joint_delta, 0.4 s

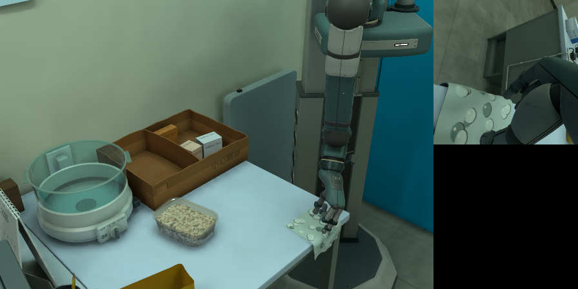R joints 18 81 116 -53 -37, 422 -128 753, -4 -37 -93, 98 18 -11, 37, tips 15 11 125, 15 83 125, 6 44 74. Torso joints 812. Camera 1446 -367 1600, -86 -3 -51, -2 100 -3

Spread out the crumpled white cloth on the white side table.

R524520524416552503t500498500i500502500m501500500
